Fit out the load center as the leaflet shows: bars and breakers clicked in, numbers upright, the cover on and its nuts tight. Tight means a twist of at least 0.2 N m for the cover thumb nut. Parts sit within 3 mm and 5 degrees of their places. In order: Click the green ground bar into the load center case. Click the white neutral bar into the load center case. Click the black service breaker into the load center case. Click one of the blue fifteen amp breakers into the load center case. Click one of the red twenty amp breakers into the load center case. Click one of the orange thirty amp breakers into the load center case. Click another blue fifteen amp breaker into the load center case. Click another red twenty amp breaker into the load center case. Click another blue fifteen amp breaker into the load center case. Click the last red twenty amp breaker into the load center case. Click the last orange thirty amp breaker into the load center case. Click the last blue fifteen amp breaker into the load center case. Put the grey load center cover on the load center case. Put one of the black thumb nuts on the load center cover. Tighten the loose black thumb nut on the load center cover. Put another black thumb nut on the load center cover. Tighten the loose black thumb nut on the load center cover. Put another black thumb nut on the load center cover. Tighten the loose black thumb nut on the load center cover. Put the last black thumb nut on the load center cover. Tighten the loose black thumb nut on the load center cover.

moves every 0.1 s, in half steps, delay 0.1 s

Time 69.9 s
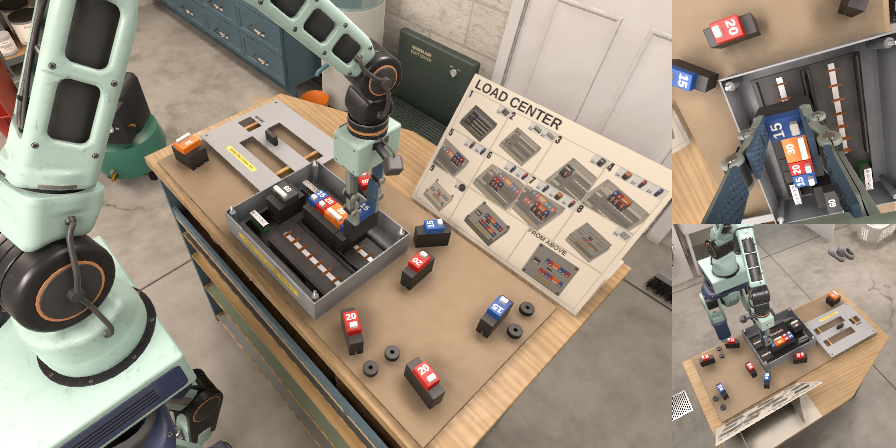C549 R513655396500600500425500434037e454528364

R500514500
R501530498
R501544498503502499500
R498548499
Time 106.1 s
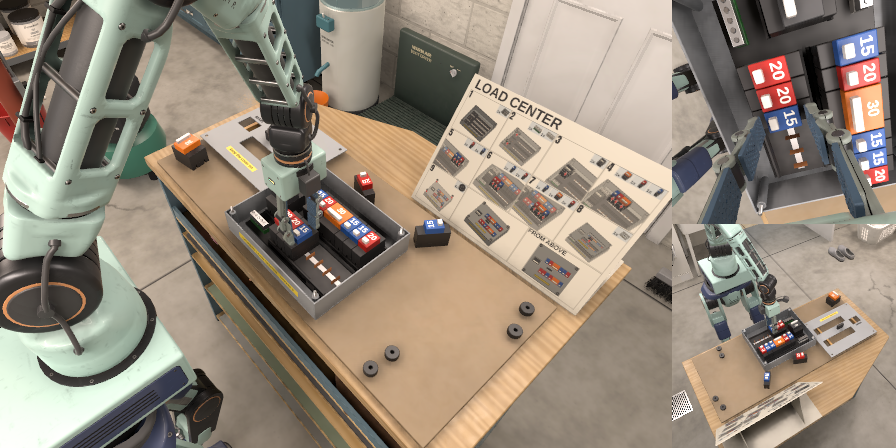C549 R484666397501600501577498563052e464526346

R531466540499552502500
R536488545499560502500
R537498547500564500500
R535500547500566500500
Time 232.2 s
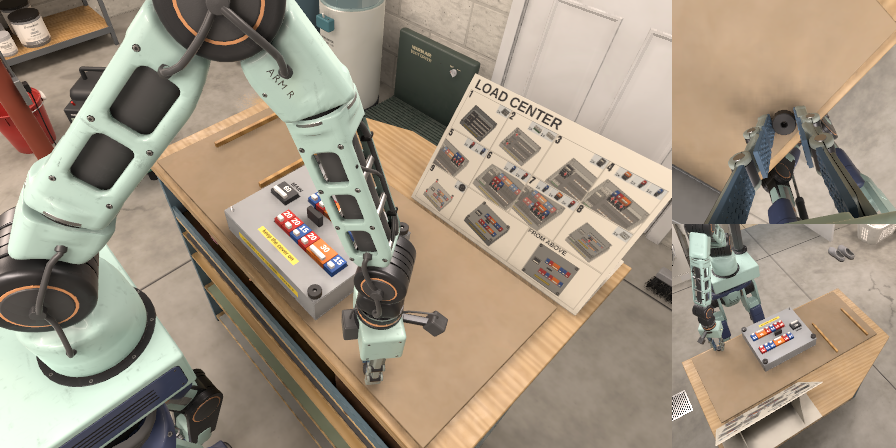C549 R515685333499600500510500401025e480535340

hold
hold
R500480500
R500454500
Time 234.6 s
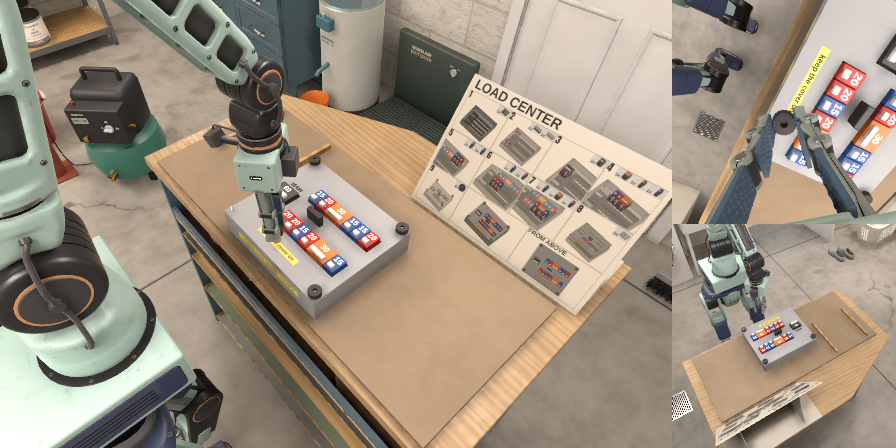C549 R472650383501600499502501600024e437514337

R444500566501398503500
R444500568503398504500
R443500565504398502500
R444500563502400501500e507510530
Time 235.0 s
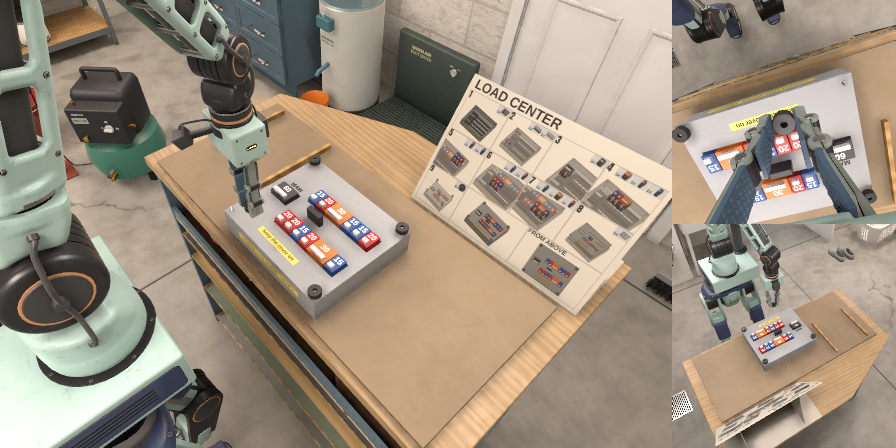C549 R458650399500600500424500565024e439515343

R443502565502410501500
R446506563501424503500e532518534
R465518543502452501500e546522530
R482528522502478501500e541520525
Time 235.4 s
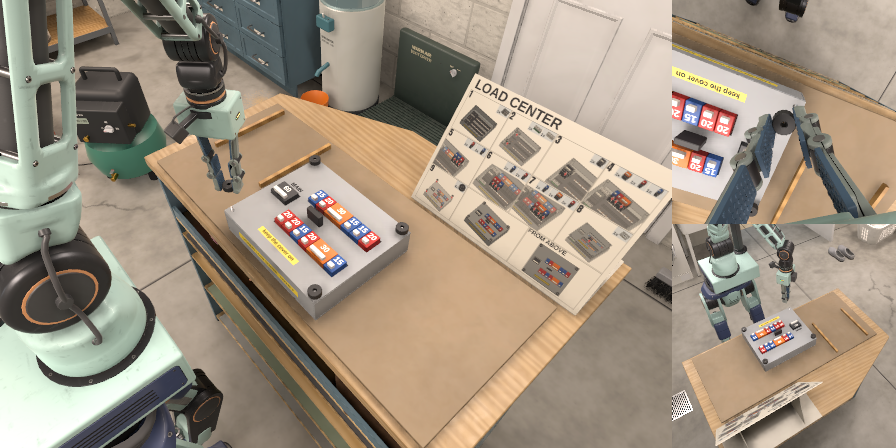C549 R448651411500600499401500517024e443518349

R491520509502492501500e524512514
R496506503e507504504
hold
hold
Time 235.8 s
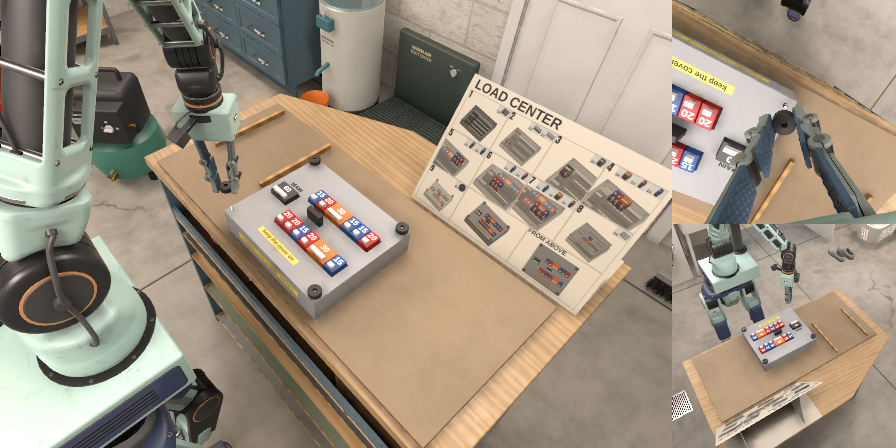C549 R446654413500600500401500510024e448521353

R501516503
R500532504e529518521
R498546504e545528527
R499552502e538530530
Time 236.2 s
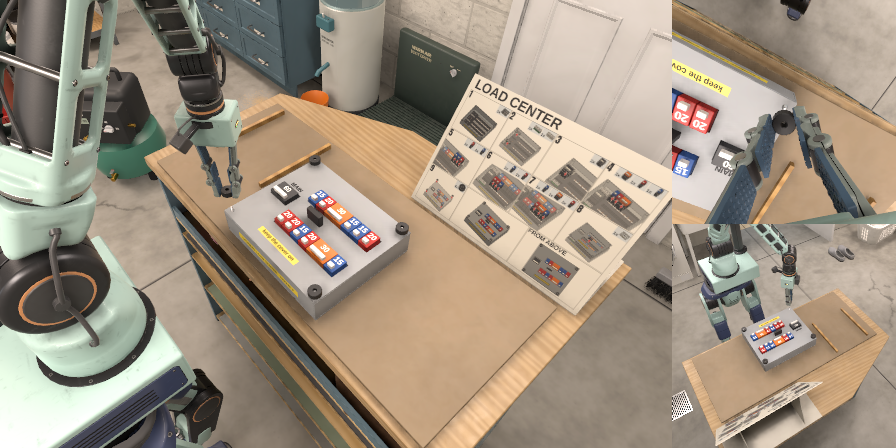C549 R446659414500600500401500511024e451523355

R497544501
R498530499
R501522498
R501520498
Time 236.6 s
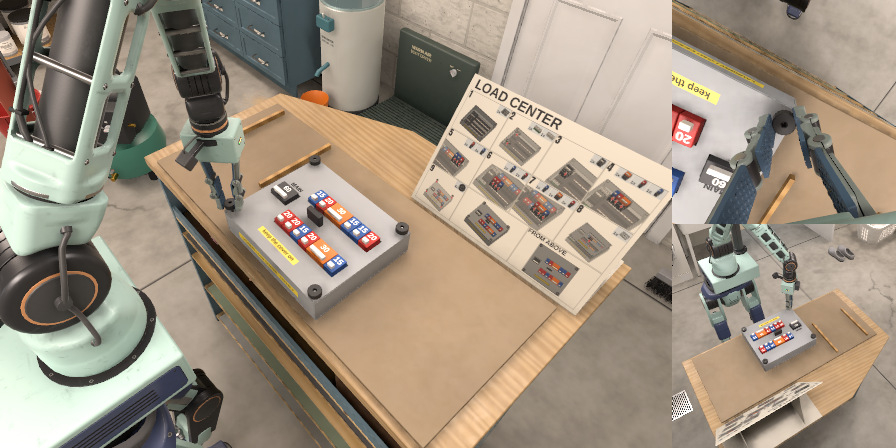C549 R446668414500600500401500511024e457528361

R500512500
hold
hold
R500506500500512500500
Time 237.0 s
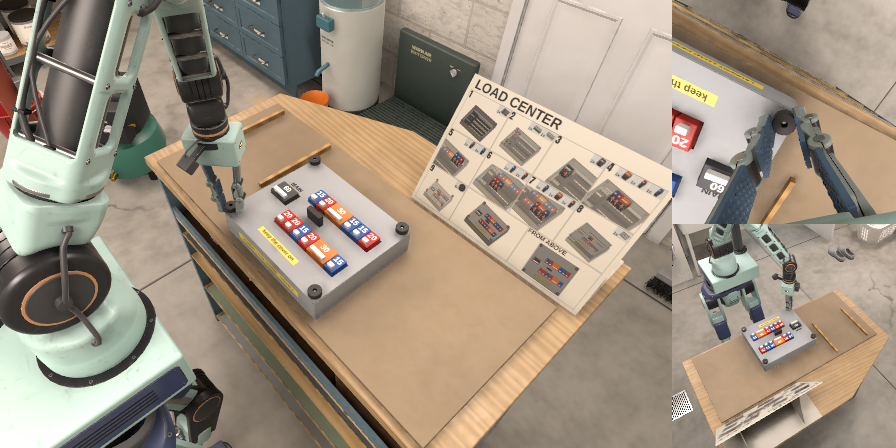C549 R446669414500600500401500511024e457529363

R500506500500528500500
R500508500500560500500
R500508500498590499500
R500508500498606499500
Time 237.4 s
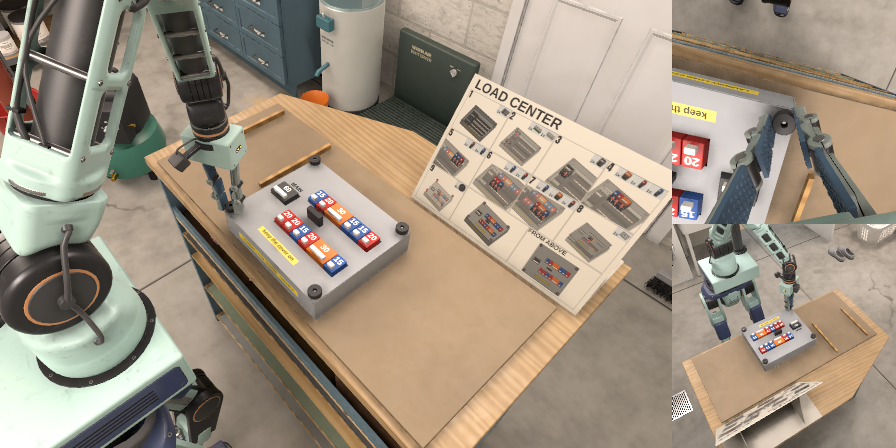C549 R446669414500600501409499542024e455528363

R500508500498610499500
R500508500498608499500
R500508500498608499500
R500508500498608499500
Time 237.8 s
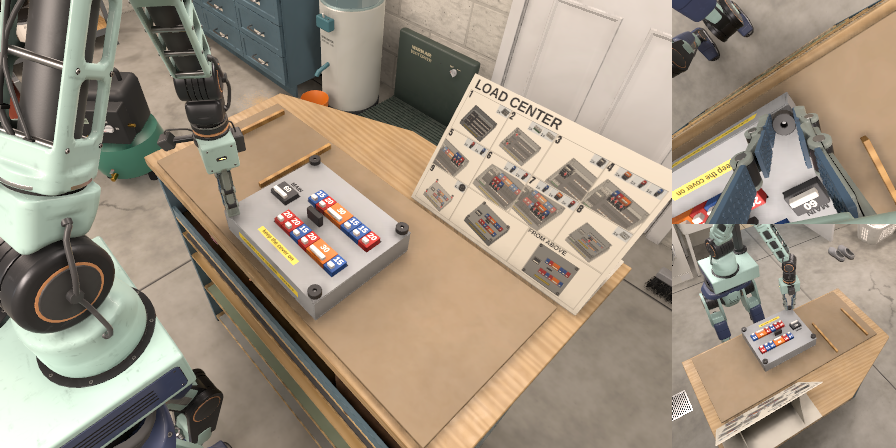C549 R445669414500600500468500595024e448526365

R501508498498608499500
R501508498498608499500e461498516
R501506498498610499500
R501506498498610499500
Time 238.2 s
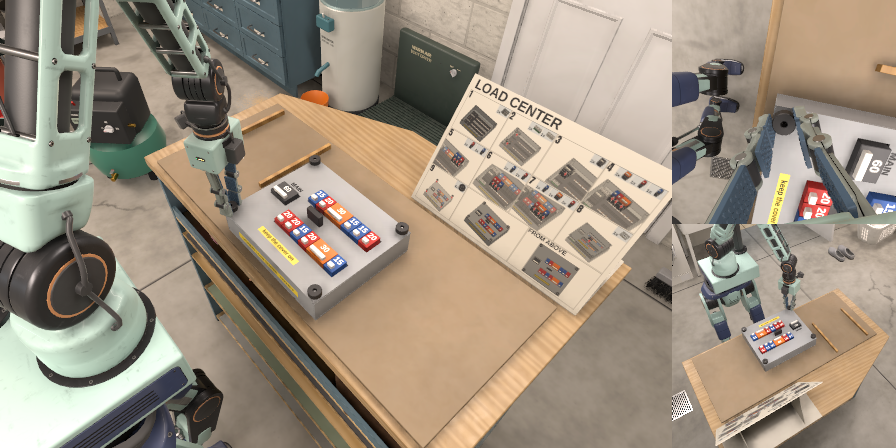C549 R445669414499600501556500583024e439525368

R501506498498608499500
R501506498498608499500
R501506498498608499500
R501506498498610499500
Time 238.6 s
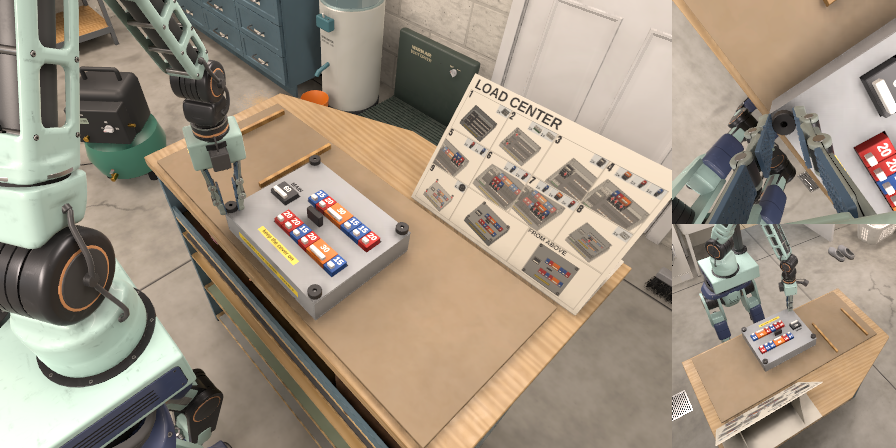C549 R445669414500600501599500517024e432525369

R501506498498610499500
R501506498498608499500
R501506498498608499500
R500506500498608499500
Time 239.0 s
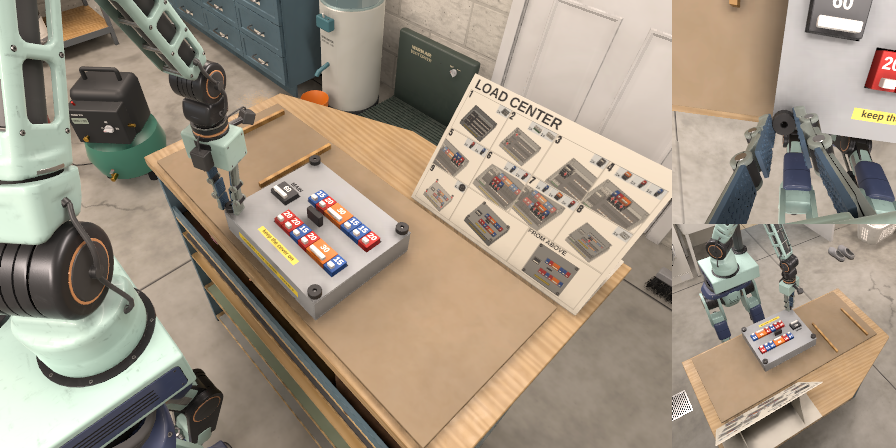C549 R446669414500600501586500448024e427525371

R498506499498608499500
R498506499498610499500e461510516
R500506500498608499500
R500506500498608499500
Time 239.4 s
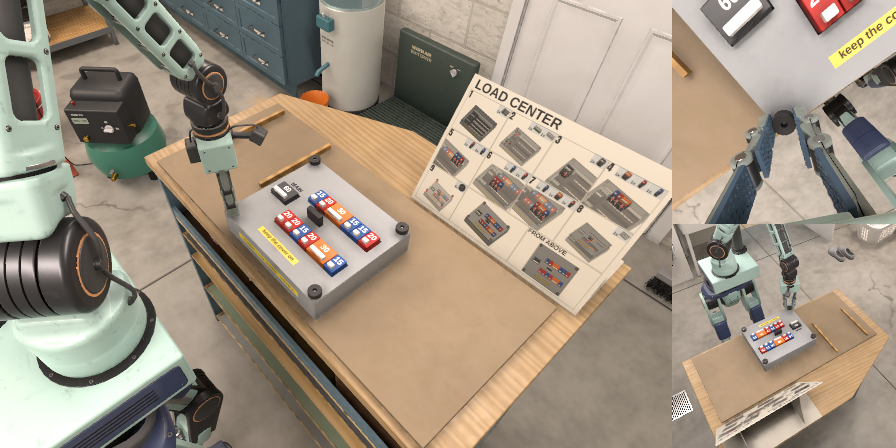C549 R446669414500600500512500401024e418527374

R498506499499610497500
R498506499499608497500
R500506500500608500500
R499506502500610500500e456520516
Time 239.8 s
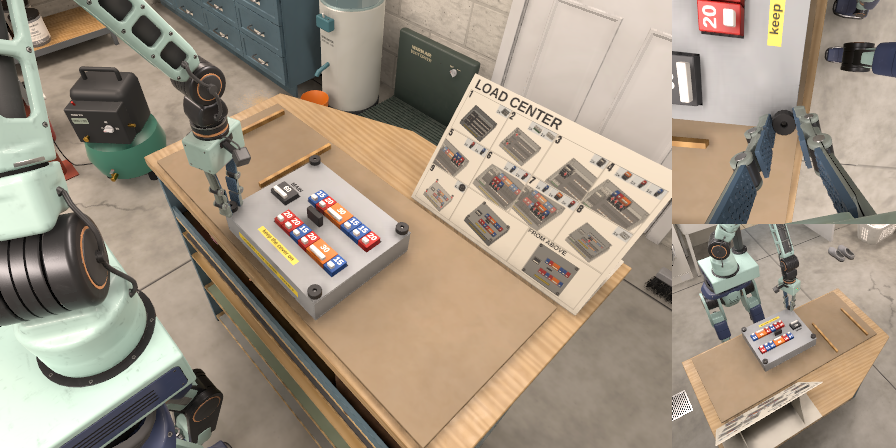C549 R445669414500600500444500417024e412528375

R499506502498610499500
R499504502499610497500
R499504502501608498500
R499504502501608498500
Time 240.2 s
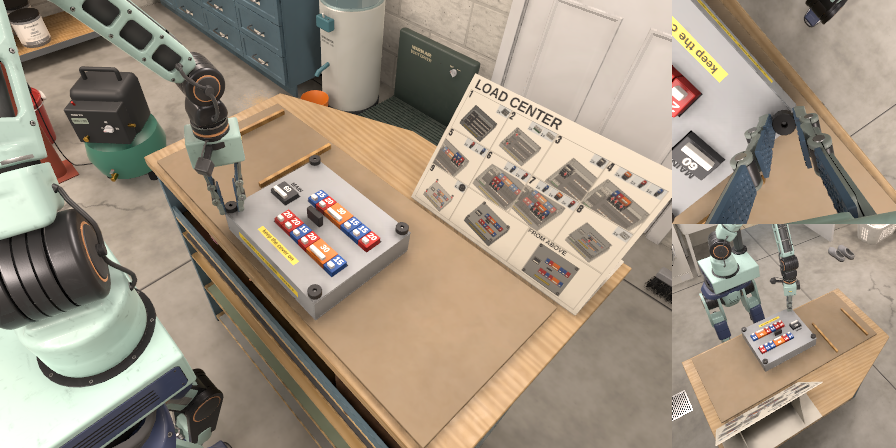C549 R445669414500600500401500484024e403532378

R499504502501600498500
R499504502500564500500
hold
R501504503498504499500
